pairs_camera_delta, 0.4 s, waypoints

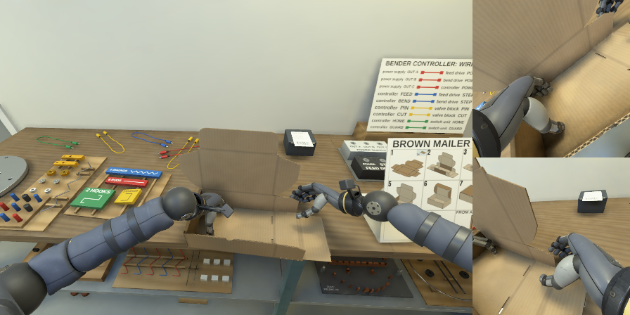R 190 150 669, -72 55 42, -2 -62 79, 55, tips 15 12 124, 21 82 125, 4 82 125, -12 82 122, -27 84 109. L -60 197 662, 11 80 58, -27 59 -76, 75, tips 15 -1 124, 21 -92 125, 4 -90 125, -12 -93 122, -27 -94 107. Base. Camera 1456, 0 -80 -61

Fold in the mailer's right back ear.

R: position x=-13 y=+36 z=-38 rotation rx=+6.3 ry=-0.2 rz=-10.7 grip=+1 thumb thumb_x=+0 thumb_y=+0 thumb_z=+0 index index_x=+0 index_y=+0 index_z=+0 middle middle_x=+0 middle_y=-1 middle_z=+0 ring ring_x=+0 ring_y=+0 ring_z=+0 little little_x=+0 little_y=+0 little_z=+0 | L: position x=-1 y=+10 z=+5 rotation rx=-2.2 ry=-0.2 rz=+0.3 grip=+4 thumb thumb_x=+0 thumb_y=+0 thumb_z=+0 index index_x=+0 index_y=+0 index_z=+0 middle middle_x=+0 middle_y=-8 middle_z=+3 ring ring_x=+0 ring_y=+1 ring_z=+0 little little_x=+0 little_y=-1 little_z=+0 | base forward=+0 left=+0 turn_left=+0.0
